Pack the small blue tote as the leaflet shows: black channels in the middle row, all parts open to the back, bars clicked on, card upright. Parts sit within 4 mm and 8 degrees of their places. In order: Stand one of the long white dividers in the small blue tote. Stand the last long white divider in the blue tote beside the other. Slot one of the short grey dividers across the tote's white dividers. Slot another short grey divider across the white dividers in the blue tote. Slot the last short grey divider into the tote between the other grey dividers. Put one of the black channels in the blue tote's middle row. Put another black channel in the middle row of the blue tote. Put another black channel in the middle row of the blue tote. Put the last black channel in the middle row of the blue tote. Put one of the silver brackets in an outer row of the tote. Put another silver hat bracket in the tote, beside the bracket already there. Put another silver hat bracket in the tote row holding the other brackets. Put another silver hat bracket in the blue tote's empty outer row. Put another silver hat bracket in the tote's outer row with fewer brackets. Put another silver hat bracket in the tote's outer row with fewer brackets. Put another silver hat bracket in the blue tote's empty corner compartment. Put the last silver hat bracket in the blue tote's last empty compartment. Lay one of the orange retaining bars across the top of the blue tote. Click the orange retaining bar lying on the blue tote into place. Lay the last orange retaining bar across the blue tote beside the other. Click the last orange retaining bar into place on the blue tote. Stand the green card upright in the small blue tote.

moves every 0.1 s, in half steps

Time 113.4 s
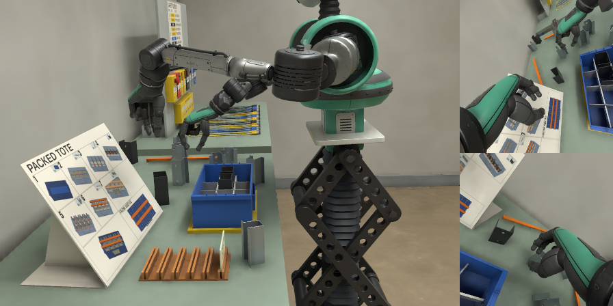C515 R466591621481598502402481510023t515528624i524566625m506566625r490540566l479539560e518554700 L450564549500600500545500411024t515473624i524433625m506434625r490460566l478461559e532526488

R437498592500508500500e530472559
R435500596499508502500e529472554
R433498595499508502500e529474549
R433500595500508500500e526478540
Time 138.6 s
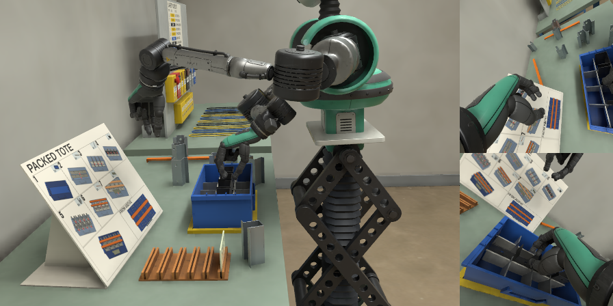C515 R496598564480598501403480512012t515533624i524561625m506560625r490540565l479539559e518567645 L450564549500600500545500411024t515473624i524433625m506434625r490460566l478461559e532526488

Rr500500501
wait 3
R495480507t500495500i500505500m500506500
R489462517501500498500t500494500i500506500
R473458542501502496500
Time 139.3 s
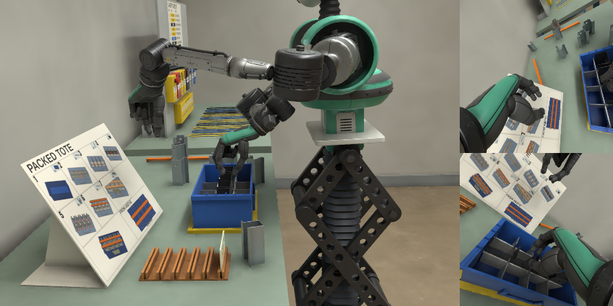C515 R495595565480598501403480512020t515530624i524564625m506565625r490540566l479539559e517566646 L450564549500600500545500411024t515473624i524433625m506434625r490460566l478461559e532526488

R457470567499504494500e470480565
R445484588499504494500e465472587
R438492594500504493500e473476596
R439500596501502491500e489488594
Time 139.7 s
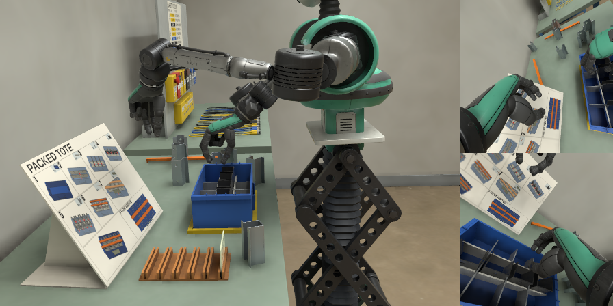C515 R486591581484599501402484514024t515527624i524566626m506566625r490540566l479539559e511562661 L450564549500600500545500411024t515473624i524433625m506434625r490460566l478461559e532526488

R440500595500502493500e499492594
R441500593500504493500e506490591
R441498593500504493500e509486586
R438498594500504493500
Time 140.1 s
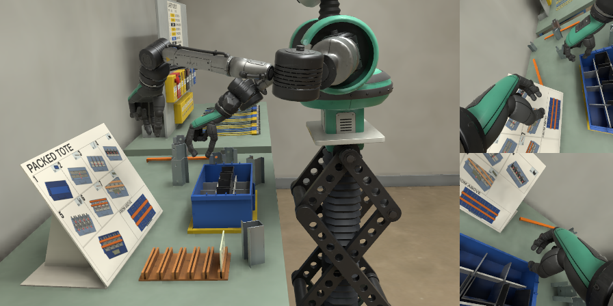C515 R474591599490599501402490516024t515527624i524566626m506566625r490540566l479539559e512560679 L450564549500600500545500411024t515473624i524433625m506434625r490460566l478461559e532526488

R440498595499504494500
R440498595499504494500
R440500595500502493500
R438500594500502493500
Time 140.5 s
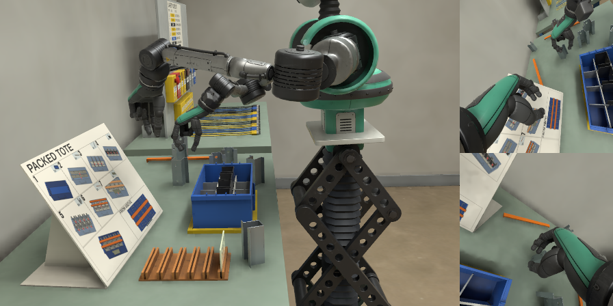C515 R462591618495600501402495518024t515527624i524566626m506566625r490540566l479539559e516557694 L450564549500600500545500411024t515473624i524433625m506434625r490460566l478461559e532526488

R438500594499504494500
R443510590499504494500
R450522580499504494500
R468536553
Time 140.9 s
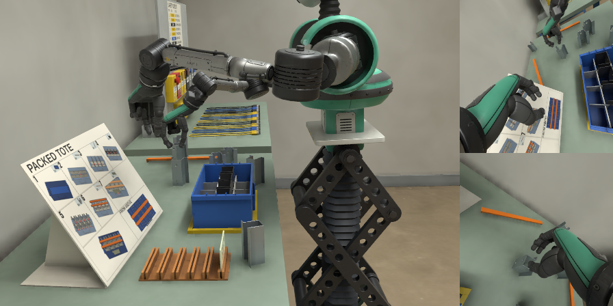C515 R450593636500600500402499520024t515527624i524566626m506566625r490540566l479539559e520555703 L450564549500600500545500411024t515473624i524433625m506434625r490460566l478461559e532526488

R484540528
R497528508500500500500
R499510502
hold
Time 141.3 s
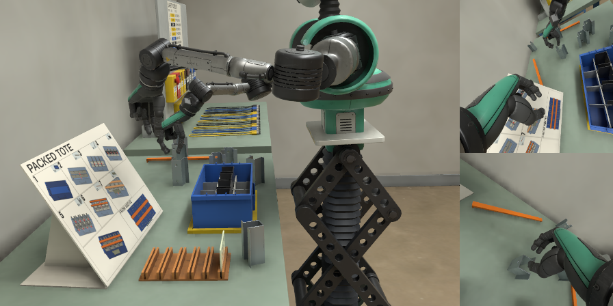C515 R448599639500600500402500521024t515527624i524566626m506566625r490540566l479539559e522556705 L450564549500600500545500411024t515473624i524433625m506434625r490460566l478461559e532526488

hold
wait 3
R500514500t500506500i500495500m500495500
R498530499
R500542500i500494500m500495500
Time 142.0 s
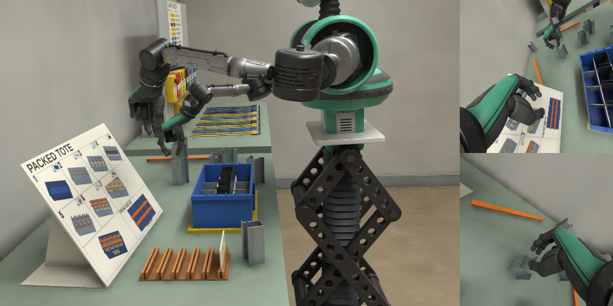C515 R448602639500600500402500521017t515531624i524563626m506563626r490540566l479539559e523557704 L450564549500600500545500411024t515473624i524433625m506434625r490460566l478461559e532526488

R500538500t500505500i500494500m500494500
R500526500t500504500i500494500m500495500
Rt500504500i500494500m500494500
R501500498t500505500i500494500m500494500
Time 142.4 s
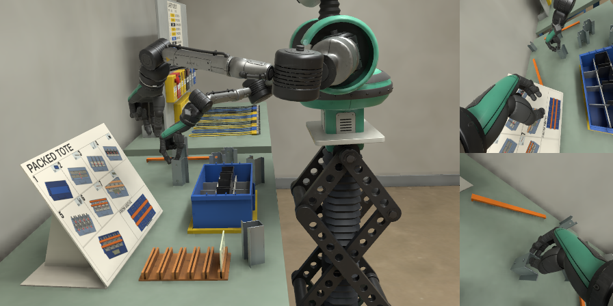C515 R448607639500600500402500521005t515536624i524556626m506557626r490540566l479539559e523559703 L450564549500600500545500411024t515473624i524433625m506434625r490460566l478461559e532526488

Ri500494500m500494500
Rt500505500
Rt501508497i499494497m500496497
Rt503524489i496488494m499489493r500500498l500500498
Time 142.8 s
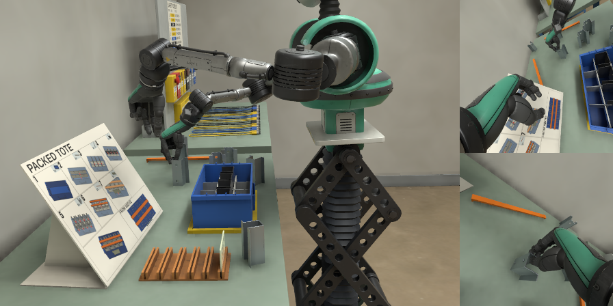C515 R448607639500600500402500521000t515538625i524552626m506553626r490540566l479539559e523559704 L450564549500600500545500411024t515473624i524433625m506434625r490460566l478461559e532526488

Rt505537479i495482490m498483488r500500497l501500497
Rt506539477i495480490m498482488
R500496500i496479490m498481489r500500497l501501497
R500482500i496479489m498482489r500500497
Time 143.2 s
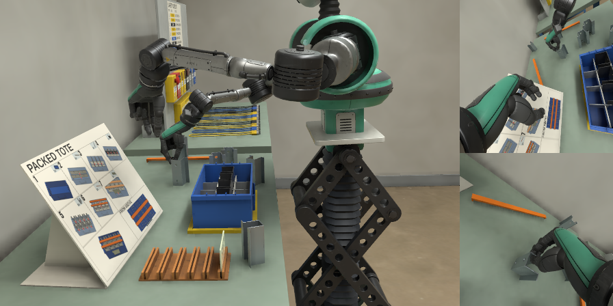C515 R448607639500600500402500521000t515541624i522553626m507552625r490540563l479540556e524559704 L450564549500600500545500411024t515473624i524433625m506434625r490460566l478461559e532526488

R500468500l500500498
R500456500i495479489r500500497l500500498
R500454500
R500458500i494480490r500501497l500501498
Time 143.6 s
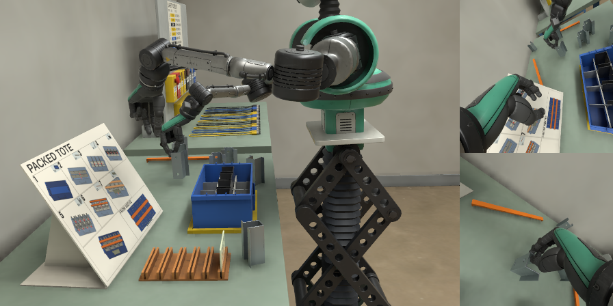C515 R448600639500600500402500521000t515540624i524552625m506552625r491540559l479540554e523557704 L450564549500600500545500411024t515473624i524433625m506434625r490460566l478461559e532526488

R500466500e492484504
R500482500
R500492500r499501499l500501499
hold
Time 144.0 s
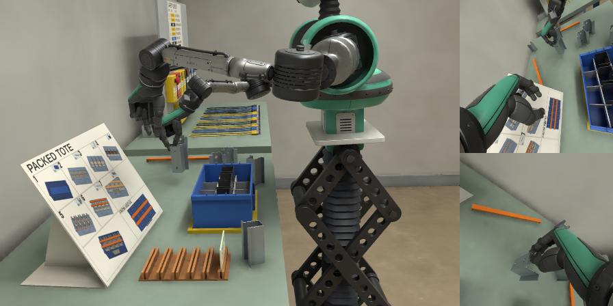C515 R448596639500600500402500521000t515541624i524552626m506552625r490541557l478542552e521555704 L450564549500600500545500411024t515473624i524433625m506434625r490460566l478461559e532526488

hold
Rr500501499l500500499
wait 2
R500474500
R500446500
R501412498500498500500
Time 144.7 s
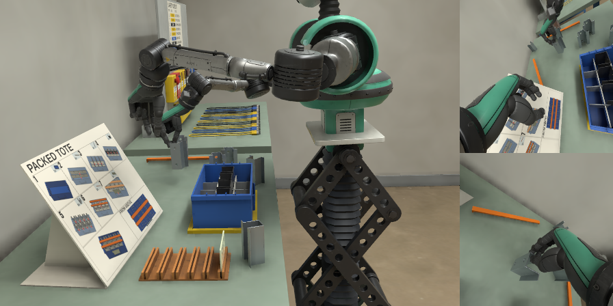C515 R448591639500600500402500521000t515541624i524552626m506552625r490542556l478542551e521554705 L450564549500600500545500411024t515473624i524433625m506434625r490460566l478461559e532526488

R507398493500492500500
R520408475500472500500
R533436455500452500500e495474511
R544468443500438500500e504484515
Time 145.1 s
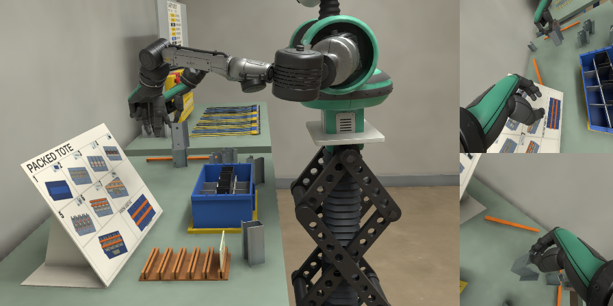C515 R451575634500600500400499503000t515541624i524552626m506552625r490542556l478542551e518548706 L450564549500600500545500411024t515473624i524433625m506434625r490460566l478461559e532526488

R548488441500434500500
R549498439498432499500
R549500439498432499500
R547500438497432501500
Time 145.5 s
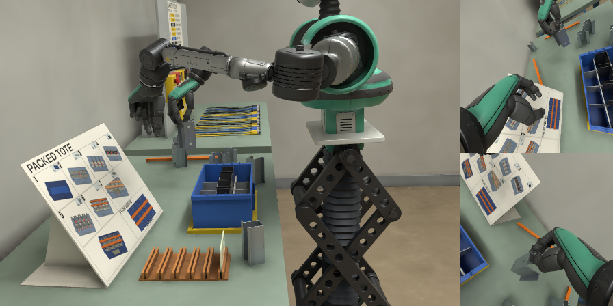C515 R461573623499600500409499459000t515541624i524552626m506552625r490542556l478542551e520548707 L450564549500600500545500411024t515473624i524433625m506434625r490460566l478461559e532526488

R547500438497430501500
R547500438497430501500
R549500439498432499500
R549500439498432499500
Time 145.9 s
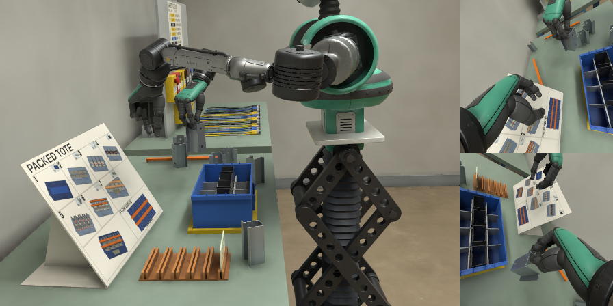C515 R470573610499600499438499421000t515541624i524552626m506552625r490542556l478542551e518549705 L450564549500600500545500411024t515473624i524433625m506434625r490460566l478461559e532526488

R547500438498432499500
R546502440497434501500
R544506443497438501500
R534520458498452499500
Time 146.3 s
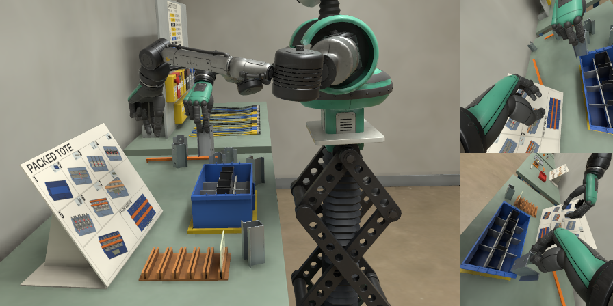C515 R480574598499600498479498402000t515541624i524552626m506552625r490542556l478542551e514550698 L450564549500600500545500411024t515473624i524433625m506434625r490460566l478461559e532526488

R521530473498470499500e494510481
R510526490
R503510499500496500500
hold
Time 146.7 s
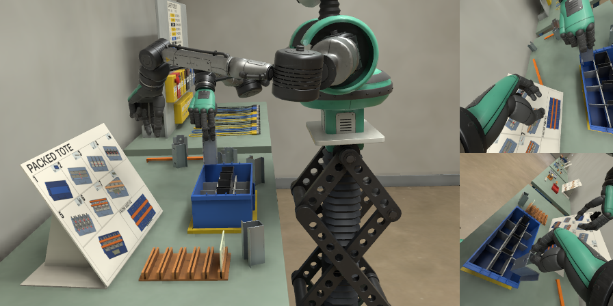C515 R482578595500600497493497400000t515541624i524552626m506552625r490542556l478542551e514552695 L450564549500600500545500411024t515473624i524433625m506434625r490460566l478461559e532526488

Ri494479489r500501499
hold
hold
hold
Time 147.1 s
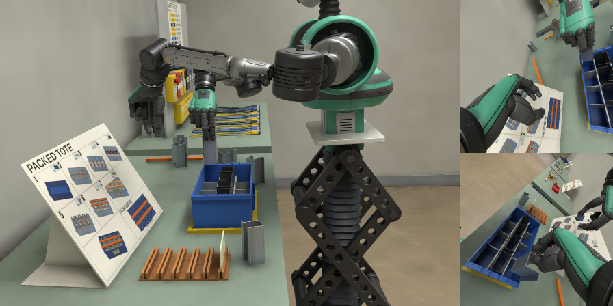C515 R482578595500600497493497400000t515541624i523552626m506552625r490543556l478542551e513552695 L450564549500600500545500411024t515473624i524433625m506434625r490460566l478461559e532526488

R500518500
R500540500497500501500
R500560500
R499566502
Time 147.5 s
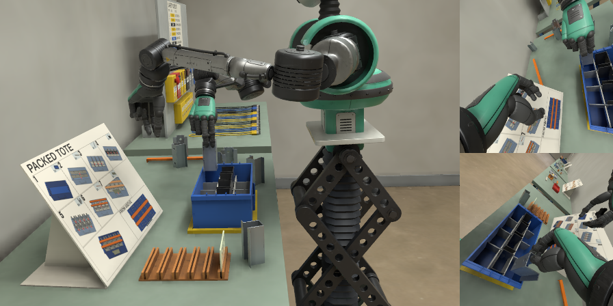C515 R482585595500600496493496400000t515541624i523552626m506552625r490543555l478542551e515555696 L450564549500600500545500411024t515473624i524433625m506434625r490460566l478461559e532526488

R500570500
R500570500
R503564499
R502554501
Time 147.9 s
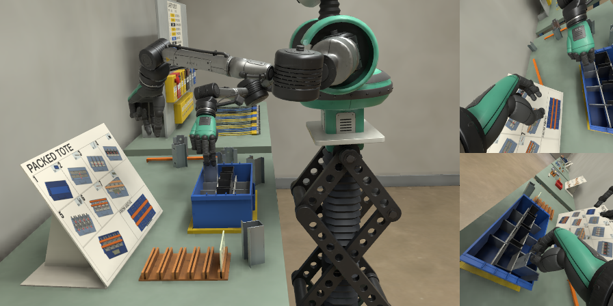C515 R482599595500600496493496400000t515541624i523552626m506552625r490543555l478542551e519560696 L450564549500600500545500411024t515473624i524433625m506434625r490460566l478461559e532526488

R502540501
R500528500
R500514500
hold
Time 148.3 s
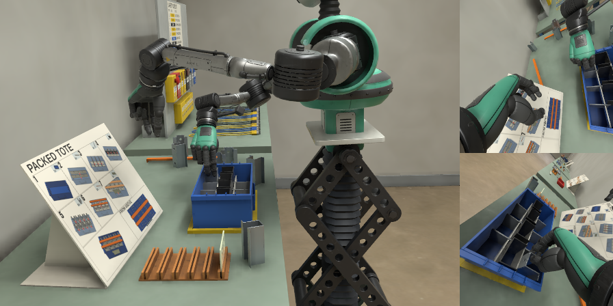C515 R482606595500600496493496400000t515541624i523552626m506552625r490543555l478542551e520562695 L450564549500600500545500411024t515473624i524433625m506434625r490460566l478461559e532526488

hold
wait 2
R500500500t502520491i497489495m500490495
Rt500501500i500499500m500499500
Rt500499500i500501500m499501500
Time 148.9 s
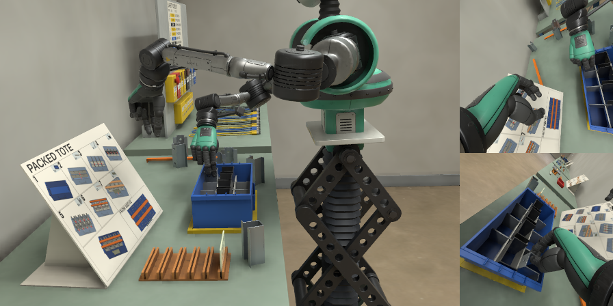C515 R482606595500600496493496400000t515539624i523553626m507553626r490543555l478542551e520563695 L450564549500600500545500411024t515473624i524433625m506434625r490460566l478461559e532526488

Rt500499500i501502500m499502500
Rt500499499i500502499m500502499
Rt500498500i500503500m500503500
Rt500495500i500506500m500506500r500499504l500499503
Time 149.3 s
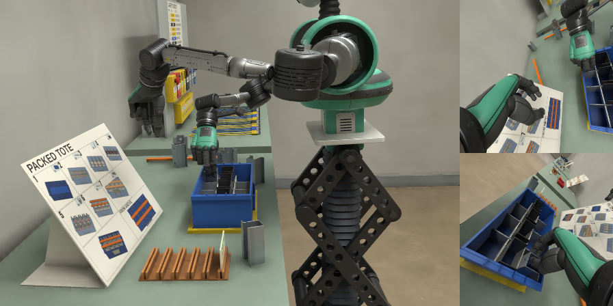C515 R482606595500600496493496400004t515537624i523556626m506556625r490543556l478542551e520563695 L450564549500600500545500411024t515473624i524433625m506434625r490460566l478461559e532526488

R500498500r500499503
R500482500t500498500r500498507l501498506
R500466500r500499504l500499504
R500458500l500500503
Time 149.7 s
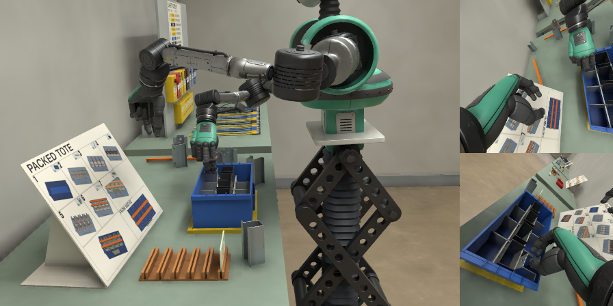C515 R482602595500600496493496400012t515534624i523560626m506560625r490541562l478540557e520562696 L450564549500600500545500411024t515473624i524433625m506434625r490460566l478461559e532526488

R500466500r500500502l500500502
R500480500
Rr500500502
Rr500500502l501500501
hold
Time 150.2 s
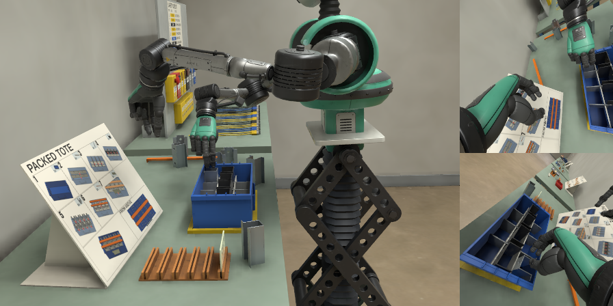C515 R482598595500600496493496400012t515534624i523560626m506560625r490541565l479539559e519560696 L450564549500600500545500411024t515473624i524433625m506434625r490460566l478461559e532526488

hold
Rr500499501l500500501
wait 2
R498478511500506500500t500494500i500506500m500506500
R491460523500516500500e499478523
R478458553502536501500
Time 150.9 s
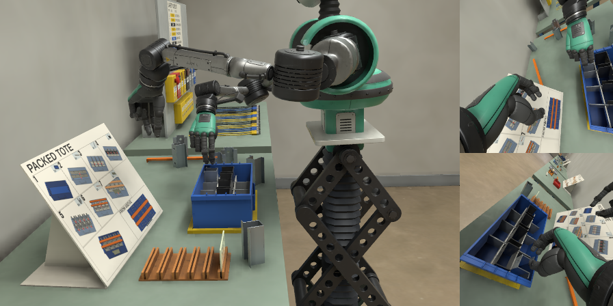C515 R481595597500600496488496401020t515530624i523564626m506565625r490540566l479539560e519558698 L450564549500600500545500411024t515473624i524433625m506434625r490460566l478461559e532526488

R470474579503554499500
R466488596501564498500
R464496599501566498500
R464500599501568498500
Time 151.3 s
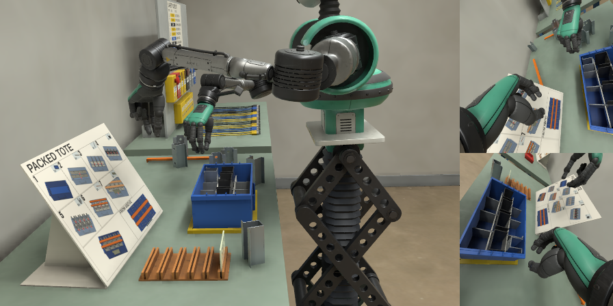C515 R475591614499600497450497413023t515528624i523566626m506566625r490540566l479539560e527555710 L450564549500600500545500411024t515473624i524433625m506434625r490460566l478461559e532526488

R463498596502568501500
R463498596502568501500
R463500596503566499500
R462500598503566499500
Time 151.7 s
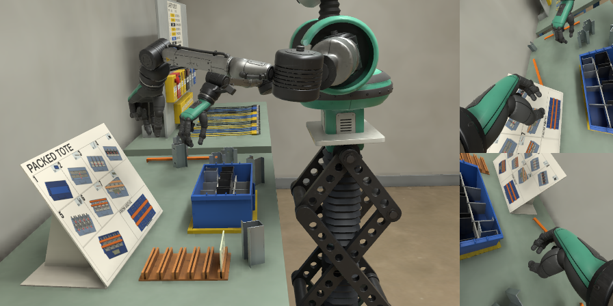C515 R467591634498600498416498446023t515528624i523566626m506566625r490540566l479539560e535553719 L450564549500600500545500411024t515473624i524433625m506434625r490460566l478461559e532526488

R462500598503568499500
R462498598501568498500
R463498596501568498500
R463500596501568498500e505490506
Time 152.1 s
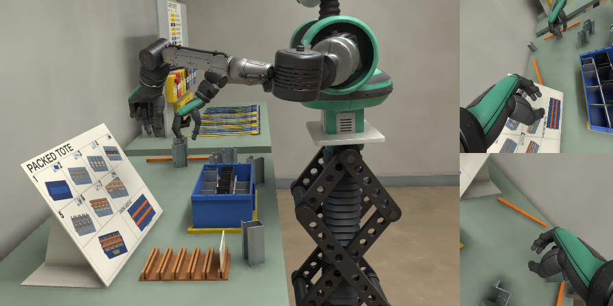C515 R460591653499600499401499489023t515528624i523566626m506566625r490540566l479539560e539551722 L450564549500600500545500411024t515473624i524433625m506434625r490460566l478461559e532526488

R462500598503568499500
R462498598503568499500
R463500596501566498500
R462500595500566500500
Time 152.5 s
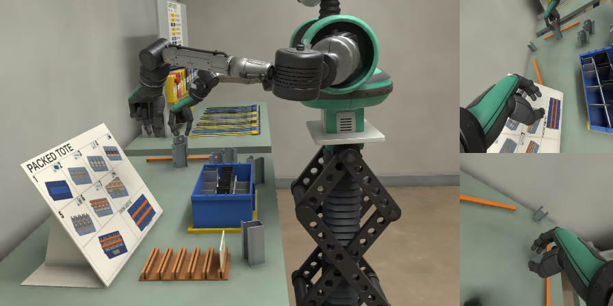C515 R452591673499600500406499535023t515528624i523566626m506566625r490540566l479539560e539550722 L450564549500600500545500411024t515473624i524433625m506434625r490460566l478461559e532526488

R461502597500568500500
R463510596501566498500
R467520587501562498500
R477536562501544498500e480508484
